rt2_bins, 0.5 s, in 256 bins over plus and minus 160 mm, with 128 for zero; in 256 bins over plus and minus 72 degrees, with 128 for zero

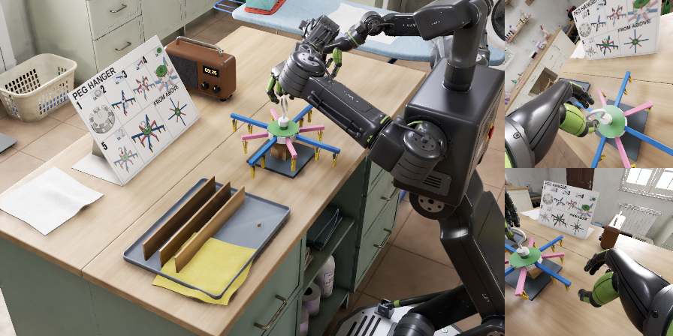R 482 -277 171, 0 50 -86, 98 15 9, 38, tips 15 20 124, 24 73 125, 7 74 125, -9 40 66, -21 39 60. L 494 -43 215, 1 1 -100, -66 -75 -1, 32, tips 15 -23 125, 24 -70 125, 7 -70 126, -10 -40 65, -21 -39 60. Base. Camera -228 1393 1162, 40 -69 -60, -87 -50 0

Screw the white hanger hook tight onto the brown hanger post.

0 128 128 128 128 128 128 152 128 128 128 128 128 128 128 128 128 128 128 128 128 128 128 128 128 128 128 128 129 203 128 124 128 128 132 128 128 132 127 128 128 129 128 128 128 128 128 128
